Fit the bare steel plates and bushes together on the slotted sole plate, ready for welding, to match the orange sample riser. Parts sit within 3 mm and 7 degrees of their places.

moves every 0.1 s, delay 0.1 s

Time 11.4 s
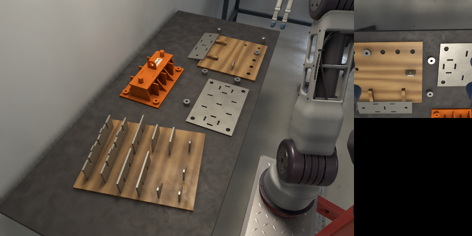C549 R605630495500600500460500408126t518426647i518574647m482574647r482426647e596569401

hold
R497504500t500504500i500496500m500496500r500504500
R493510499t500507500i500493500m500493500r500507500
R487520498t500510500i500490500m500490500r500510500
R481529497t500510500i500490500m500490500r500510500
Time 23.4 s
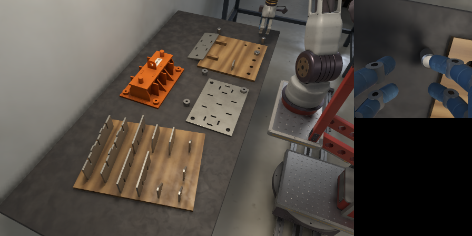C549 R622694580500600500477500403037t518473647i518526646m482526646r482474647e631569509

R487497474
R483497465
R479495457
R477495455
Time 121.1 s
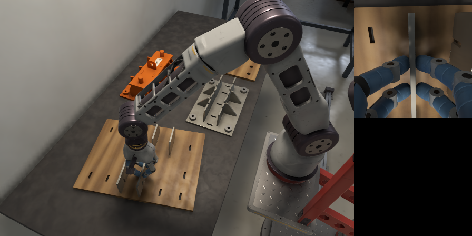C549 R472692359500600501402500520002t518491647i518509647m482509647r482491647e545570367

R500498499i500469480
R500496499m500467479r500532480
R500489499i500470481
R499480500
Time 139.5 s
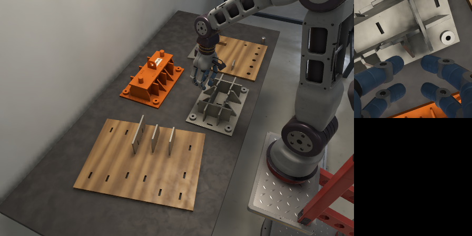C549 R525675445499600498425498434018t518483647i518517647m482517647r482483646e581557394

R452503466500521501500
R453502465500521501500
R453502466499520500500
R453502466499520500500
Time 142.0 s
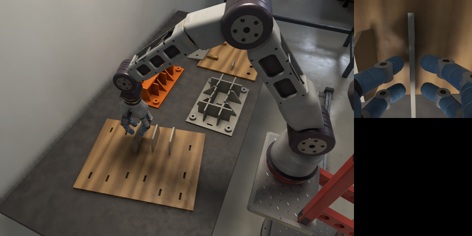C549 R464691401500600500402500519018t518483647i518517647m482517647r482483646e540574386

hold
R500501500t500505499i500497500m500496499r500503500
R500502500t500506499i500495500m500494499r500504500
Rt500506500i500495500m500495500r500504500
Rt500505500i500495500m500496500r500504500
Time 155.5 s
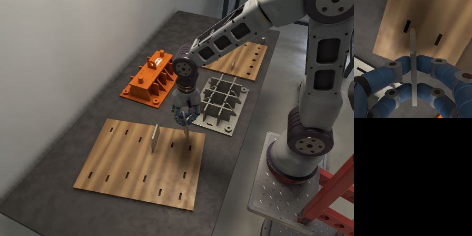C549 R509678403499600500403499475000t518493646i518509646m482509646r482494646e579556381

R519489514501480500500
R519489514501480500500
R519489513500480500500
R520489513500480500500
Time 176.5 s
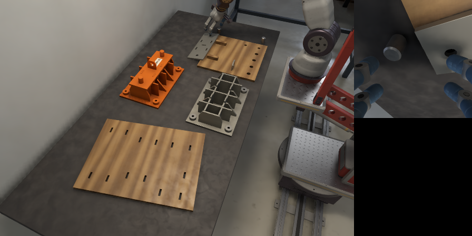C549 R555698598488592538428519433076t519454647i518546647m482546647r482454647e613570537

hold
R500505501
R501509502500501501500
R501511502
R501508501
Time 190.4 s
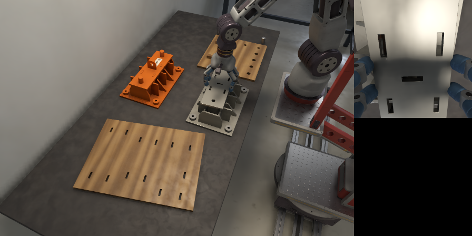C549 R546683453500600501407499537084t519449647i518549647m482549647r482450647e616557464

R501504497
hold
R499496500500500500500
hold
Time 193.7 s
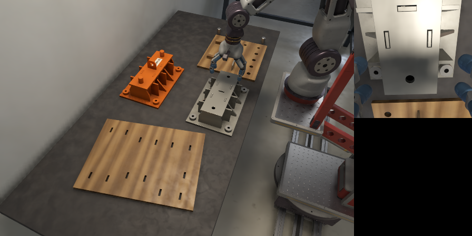C549 R555678471499600499409500541102t519441647i518559647m482560647r482441646e627555469

R520507552
R520509552
R520510551
R520511551
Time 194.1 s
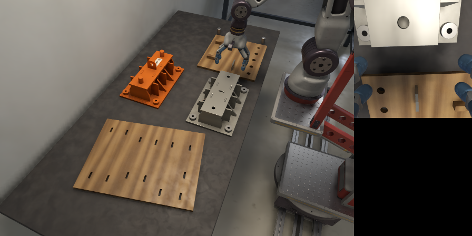C549 R563681491499600499409500541102t519441647i518559647m482559647r482441646e630554473

R518512549
R515514543
R512516533501499499500
R507518520
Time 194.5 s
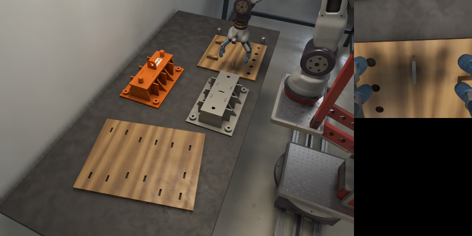C549 R570686510499600499409500541102t519441647i518559647m482559647r482441646e628555478

R503518509
R501512502
hold
hold
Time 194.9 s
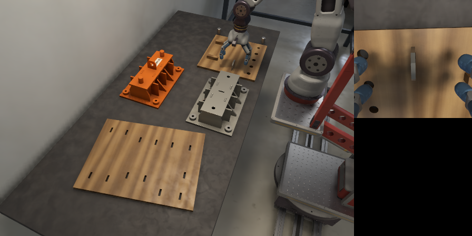C549 R572692513500600500408500540102t519441647i518559647m482559647r482441646e623556483

hold
R499503500t500506500i500497500m500497500r500504500
R499507501t500509500i500493500m500493500r500507500
R499510501t500511500i500490500m500490500r500510500
R500509500t500508500i500489500m500489500r500511500
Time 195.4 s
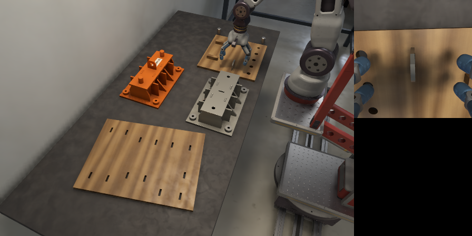C549 R571693513500600500408500540094t519446647i518556647m482557647r482444646e622557483

R500509499t500505500i500489500m500489500r500512500
R500508499t500503500i500489500m500489500r500512500
R500508500t500504500i500488500m500489500r500512500
R500507500t500506500i500488500m500488500r500511500
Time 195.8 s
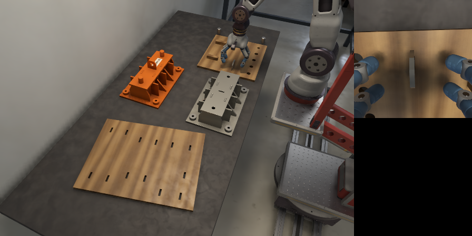C549 R571697513500600500408500540073t519454647i518543647m482543647r482458646e619558485

R500507500t500507500i500488500m500488500r500511500
R500506500t500509500i500488500m500488500r500512500
R500506500t500510500i500488500m500488500r500512500
R500506500t500511500i500488500m500488500r500512500
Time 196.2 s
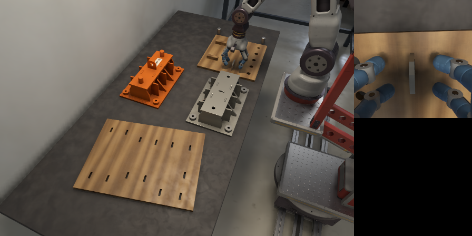C549 R571700513500600500408500540051t519463647i518529647m482530647r482471647e616558486

R500505500t500511500i500495500m500495500r500505500
R500504500t500511500i500495500m500495500r500505500
R500503500i500499500m500499500r500501500
R500503500t500505498i500489497m500488497r500511497
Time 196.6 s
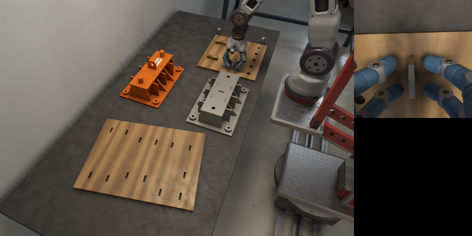C549 R571702513500600500408500540027t519477647i518519647m482520647r482481647e614559488

Rt500501500i500499500m500498500r500501500
Rt500501500i500499500
Rt500508498i500492497m500492497r500508497
Rt500500501i500502500m500502500r500498500
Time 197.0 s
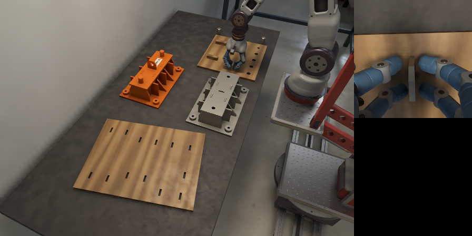C549 R571703513500600500408500540018t519481646i518515646m482515646r482485646e614559488

Rt500500501i500501500m500500499r500500501
Ri500506502m500506502r500494502
hold
hold
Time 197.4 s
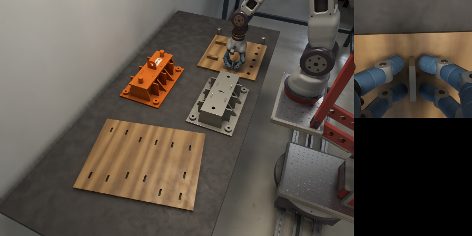C549 R571703513500600500408500540016t519483647i518515646m482515645r482485646e614559488

R501501500t500504500i500497500m500498500r500504500
R502502500t500505500i500496500m500495500
Rt500505500i500496500r500505500
Rt500505500i500496500m500495500r500505500
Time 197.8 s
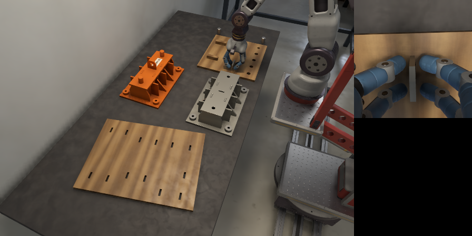C549 R572703513500600500408500540012t519486647i518514646m482515646r482486647e614560488

Rt500505500i500496500m500495500r500505500
Rt500505500i500495500m500495500r500505500
Ri500495500m500499500r500505500
Rt500505498i500493497m500492497r500507497
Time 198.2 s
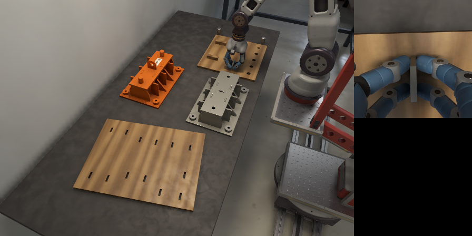C549 R572703513500600500408500540003t519491647i518510647m482510647r482491647e614560488

Rt500514492i500481489m500479489r500520489
Rt500522487i500470481m500469481r500530481
Rt500522486i500469480m500467479r500531479
Rt500521487m500468480r500530480
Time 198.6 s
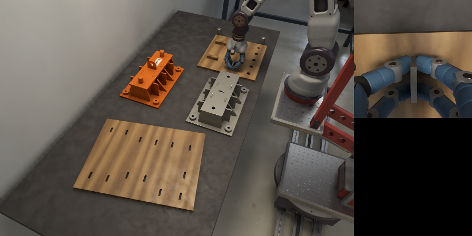C549 R572703513500600500408500540000t519493646i518509646m482509646r482493646e614560488

R500499500r500530481
R500496500i500469481
R500490500
R499482499500499500500
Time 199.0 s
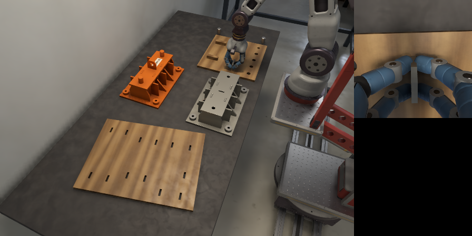C549 R572702513500600500408500540000t519493646i518509646m482509646r482493646e614559488

R497472494500495500500
R494464487500490500500
R493465480500485500500
R491472475500482500500
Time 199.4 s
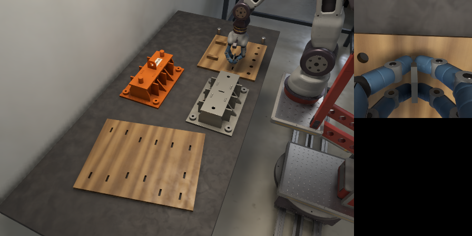C549 R570691510500600500405500532000t519493646i518509646m482509646r482493646e622556482

R489480473500481500500
R488484472500481500500
R489488472499481500500
R490491473499480500500
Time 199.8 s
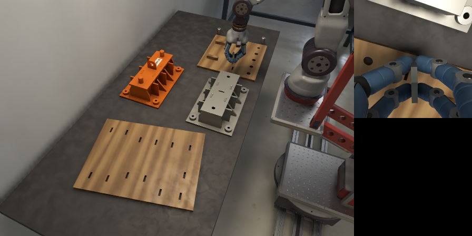C549 R566683499500600501400500506000t519493646i518509646m482509646r482493646e629554475

R490492473499480500500
R490493473500481500500
R490494472500481500500
R490496472500480500500
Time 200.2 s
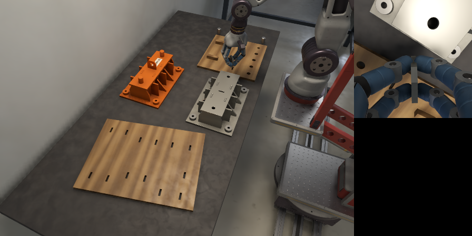C549 R562679488500600501402500479000t519493646i518509646m482509646r482493646e631554473

R489495472499480500500
R489495473499481500500
R489495473499481500500
R490495473499481500500
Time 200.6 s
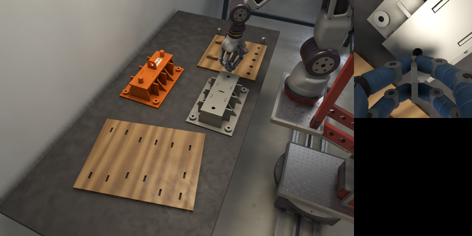C549 R558678477500600500411500454000t519493646i518509646m482509646r482493646e630554471

R490495473499480500500
R491496473500480500500
R490498473500481500500
R490499472499481501500
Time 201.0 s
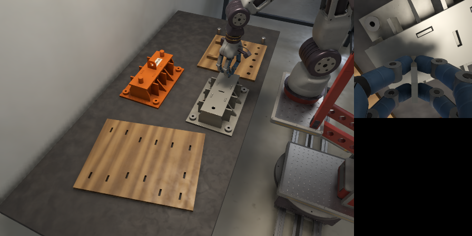C549 R554676466500600501428500431000t519493646i518509646m482509646r482493646e628554469

R489500472499481500500
R489501473499481500500t500520488
R489504475500482500500
R493508479499484500500
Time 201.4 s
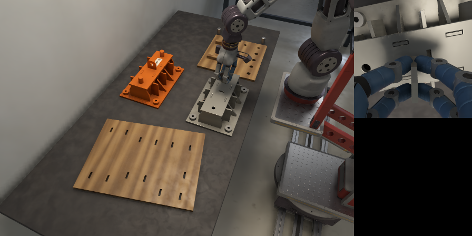C549 R549676455500600500448500415000t519493646i518509646m482509646r482493646e624555466

R495511486499490500500
R498513493499495500500
R499509497500498500500
R500504499
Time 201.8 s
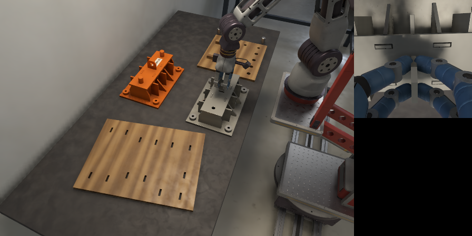C549 R548681450500600499459499409000t519493646i518509646m482509646r482493646e618556464

hold
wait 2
R500501501499500501500
R500502502
R500504502
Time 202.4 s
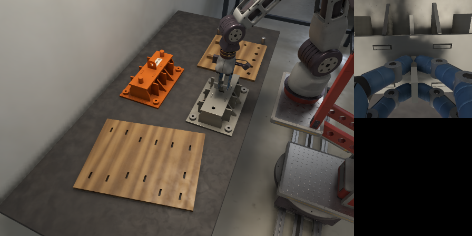C549 R548681450500600499460499408000t519493646i518509646m482509646r482493646e618557464

R500506500
R500508499
R501508499
R501508500
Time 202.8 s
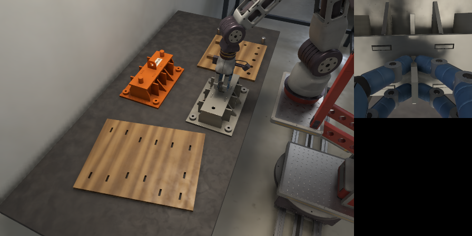C549 R548683450499600499460498408000t519493646i518509646m482508646r482493646e617557464

R501508500
hold
hold
R500499500
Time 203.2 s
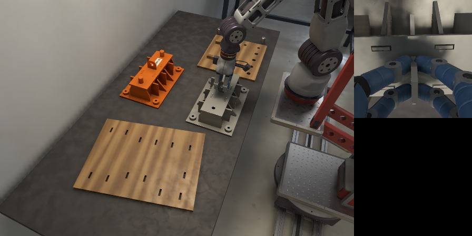C549 R548683450498600499460498408000t519493645i518509646m482508645r482493645e617557464

R500492500
R501492500
hold
R500498500
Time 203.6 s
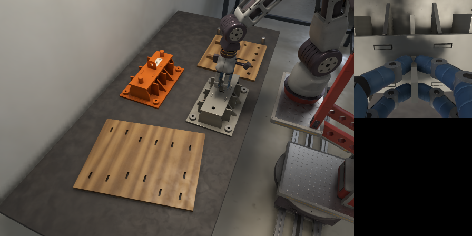C549 R548681450499600499460498408000t519493645i518509646m482508646r482493645e619556464

hold
hold
hold
R500503500498500500500
R500506499498499501500
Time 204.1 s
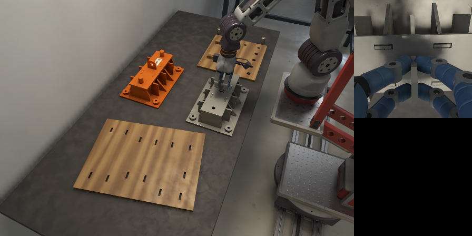C549 R548680450499600499460498408000t519493645i518509646m482508646r482493645e619556464

R500509499
R500508499
R500509500
R500510500
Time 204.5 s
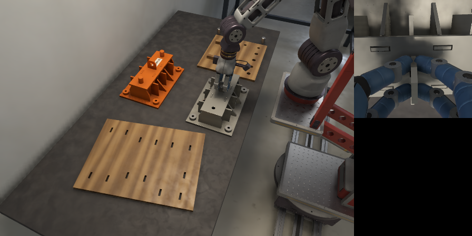C549 R548683450498600497461496408000t519493645i518509646m482508646r482493645e618557464

R500510500
hold
hold
R500502500
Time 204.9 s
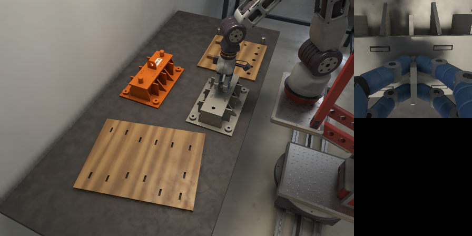C549 R548683450498600497461496408000t519493645i518509645m482508645r482493645e617557464

R500495500
R500495500
hold
R500499500
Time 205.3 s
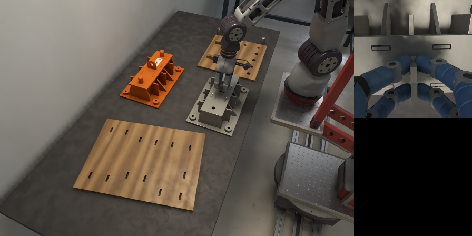C549 R548682450498600497461496408000t519493645i518509645m482508646r482493646e618557464

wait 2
R500500501
R500502501500501499500
R500504501
R500507501
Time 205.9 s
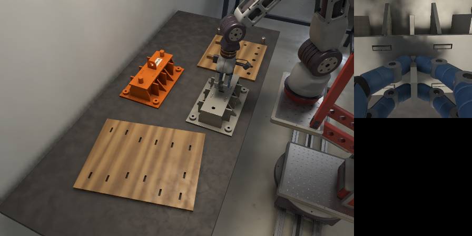C549 R548682450499600497460497408000t519493645i518509645m482508646r482493646e618557464

R500508500
R500508500
R500505500
hold
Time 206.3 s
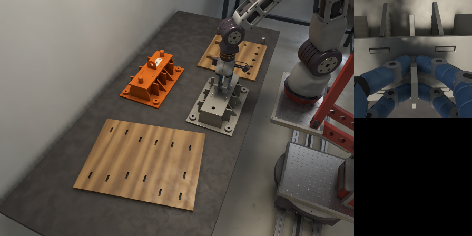C549 R548685450499600497460497408000t519493645i518509645m482508646r482493645e616557464

hold
R500502500t500511495i500484492m500483492r500516492
Rt500500501i500499500m500499500r500501500
R500501500t500499500i500501500m500501500r500499500
R500501500
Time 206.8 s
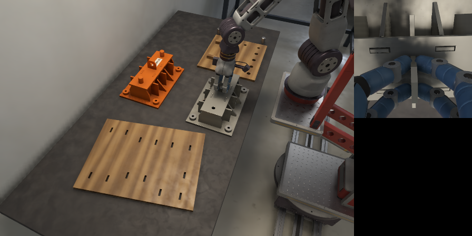C549 R548684450499600497460497408002t519492646i518510646m482510646r482492646e616557464

R500500500t500500499
R500498500t500499500i500500499m500500499r500499500
R501488501t500495500i500504500m500504500r500495500
R501477501t500489500i500510500m500509500r500489500
R501469501t500487500i500512500m500512500r500487500
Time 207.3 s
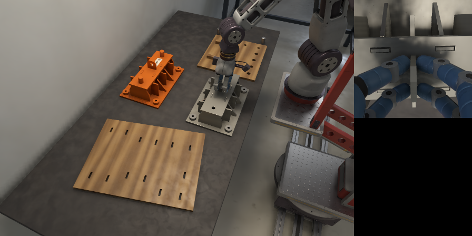C549 R548683450499600497460497408007t519489646i518512646m482511646r482489646e617557464

R501469502t500489501i500511501m500511501r500489501
R506476512501503500500i500506501
R513486524501506500500
R522496538500509500500m500501500
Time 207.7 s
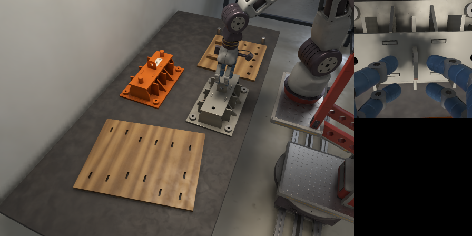C549 R549671452499600497459497409033t519476647i518524646m482524647r482477647e626555466

R529502547500511499500
R532505553501512499500
R531507553501512500500
R531508552501512500500
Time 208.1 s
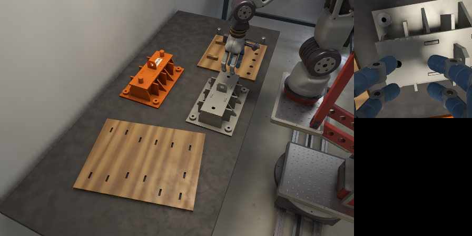C549 R559671470499600497446497416034t519475647i518525647m482525647r482476647e636553469

R530508551501512499500
R530508552501512499500
R529508552501512500500
R529508553502512500500
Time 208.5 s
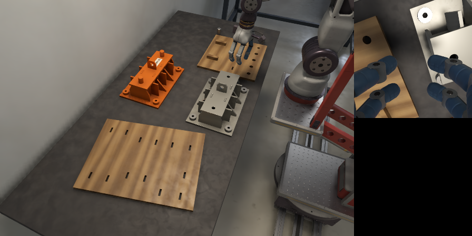C549 R571674490499600497433497426034t519475647i518525647m482525647r482476647e643553470

R530509553502512499500
R530510553501513499500
R531511551501513499500
R531510551501512499500
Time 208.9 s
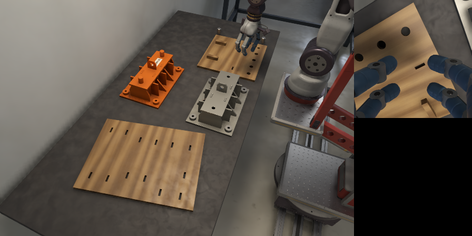C549 R583678511498600498422497438034t519475647i518525647m482525647r482476647e643553471

R530510552502512499500
R530509553502512499500
R531509552501512499500
R529509553501512499500
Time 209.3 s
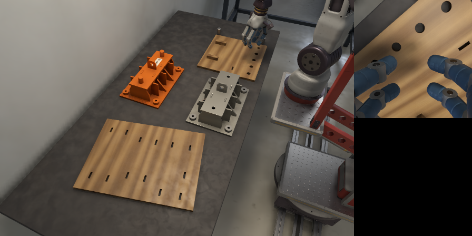C549 R595681531498600499412498452034t519475647i518525647m482525647r482476647e638553478

R528508554501512499500
R528508553501512499500
R530508552501512499500
R531510552501512499500
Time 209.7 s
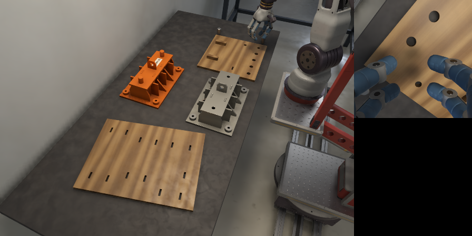C549 R607685552499600499405498467034t519475647i518525647m482525647r482476647e636556491

R531511552501512499500
R527514548501511499500
R521516540501509499500
R512519525501506499500
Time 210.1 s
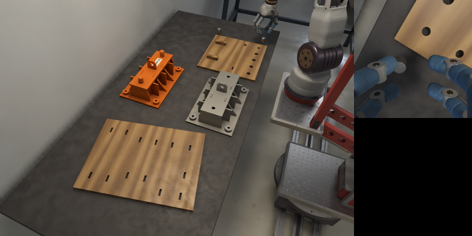C549 R619689572499600499401499483034t519475647i518525647m482525647r482476647e636560507

R505519512
R500513503
R500505501
hold
